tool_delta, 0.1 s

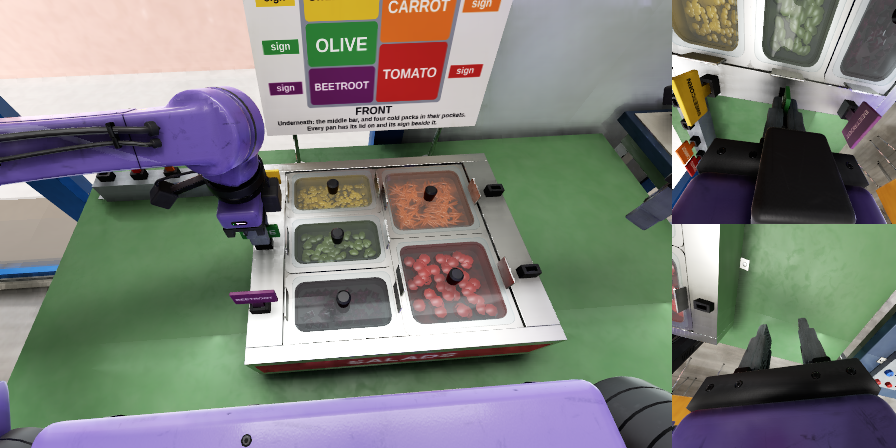R 449 364 252, 0 100 0, 83 0 56, 40. L -120 424 248, 0 100 1, 8 1 -100, 8. Base. Head -4 58. Camera 1357, 0 85 53, 100 0 0

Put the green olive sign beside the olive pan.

R500500500 L500500500500500500492 B500500500 E500500
